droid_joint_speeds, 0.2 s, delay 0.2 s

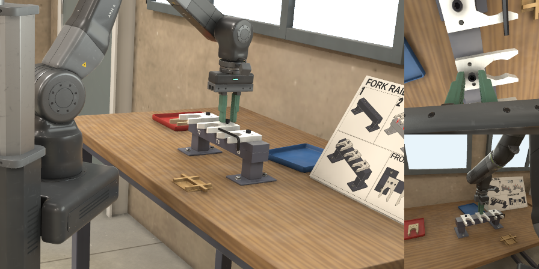R joints 33 36 88 0 56 106, 429 -319 131, 0 0 -100, -66 75 0, 21. Torso joints 492. Base. Camera -1254 -716 529, 93 26 -25, 28 -96 6

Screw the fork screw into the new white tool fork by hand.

[-0.01, -0.01, 0.01, -0.01, -0.01, -1.94, 0.81, 0.000, 0.000, 0.000, 0.00]
